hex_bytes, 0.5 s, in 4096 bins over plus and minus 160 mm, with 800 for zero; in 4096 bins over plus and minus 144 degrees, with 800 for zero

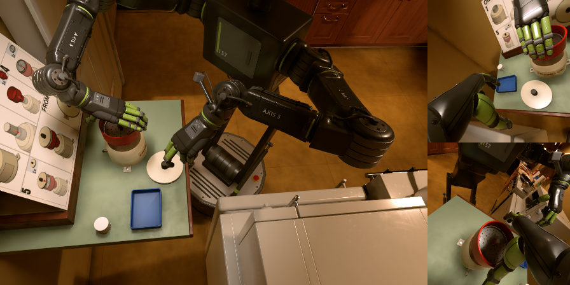R -226 715 497, 1 100 1, 100 -1 6, 96, tips 15 -34 109, 21 127 110, 4 127 111, -13 128 107, -29 121 89. L -20 693 392, -2 100 -1, 83 2 56, 83, tips 15 3 124, 24 -96 125, 7 -96 125, -10 -41 66, -21 -40 59. Base. Camera 879, 7 85 53, 100 -8 0

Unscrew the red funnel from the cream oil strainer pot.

7F380286E8007FF80E00080080080080080080080080080080080080080080080071185C6BD7FD7FA83621C80080080080080080080080080080080C8027FA80E80B800800800
